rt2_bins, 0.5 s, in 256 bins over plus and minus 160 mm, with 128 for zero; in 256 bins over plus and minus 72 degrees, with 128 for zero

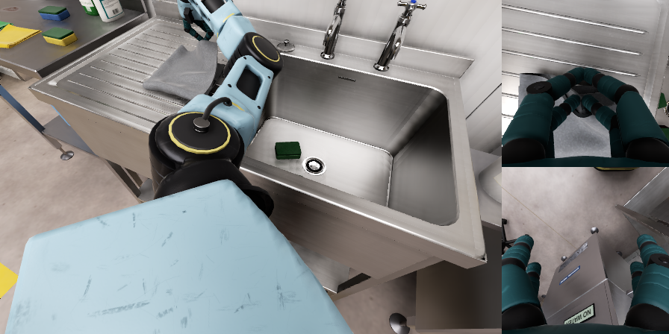R 418 -242 1033, 0 0 -100, 0 100 0, 112, tips 19 -66 131, 19 66 131, -19 66 131, -19 -66 131. L 201 815 993, 27 39 -88, 82 -58 0, 0, tips 18 3 132, 19 -7 133, -19 -13 131, -19 3 131. Camera 77 71 1301, 20 56 -80, 94 -34 0

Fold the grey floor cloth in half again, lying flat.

0 128 128 128 128 128 128 0 128 128 128 128 128 128 128 128 128 128 128 128 126 128 129 128 128 128 255 128 128 128 128 128 128 128 128 128 128 128 128
